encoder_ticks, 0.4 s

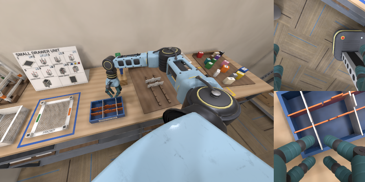R joints 79 44 -92 86 99 -79 -2, 484 -174 882, -18 21 -96, 74 67 1, 11, tips 18 -14 131, 19 14 131, -19 14 131, -19 -14 131. L joints 3 104 18 106 -71 106 -70, 377 426 1142, 0 0 -100, 0 -100 0, 112, tips 19 66 131, 19 -66 131, -19 -66 131, -19 66 131. Torso joints 709. Base. Head -41 53. Camera 109 -49 1401, 45 -40 -80, -66 -75 0
2944,2543,1000,3023,3173,1149,2024,11,18,-14,131,19,14,131,-19,14,131,-19,-14,131,2080,3226,2256,3248,1246,3253,1253,112,19,66,131,19,-66,131,-19,-66,131,-19,66,131,709,0,0,2048,1576,2648

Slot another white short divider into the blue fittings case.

2918,2815,1016,3083,3204,1192,2096,12,18,-14,131,19,14,131,-19,14,131,-19,-14,131,2079,3226,2255,3249,1244,3252,1252,112,19,66,131,19,-66,131,-19,-66,131,-19,66,131,709,0,0,2048,1578,2648
